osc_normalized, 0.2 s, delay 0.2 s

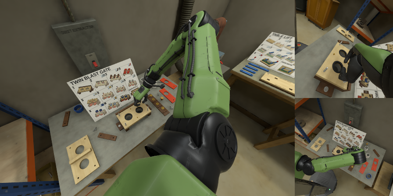R 386 -318 100, 1 5 -100, 20 98 5, 7, tips 18 31 107, 18 63 108, 6 43 74, -10 40 66. Base. Head -49 52. Camera 100 -57 653, 41 -47 -78, -75 -66 0

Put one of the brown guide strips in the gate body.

[0.001, 0.002, 0.004, 0.000, 0.000, 0.000, 0.85, 0.000, 0.000, 0.000, 0.000, 0.000, 0.000, 0.000, 0.000, 0.000, 0.000, 0.000, 0.000, 0.000, 0.000, 0.000, 0.000, 0.000]
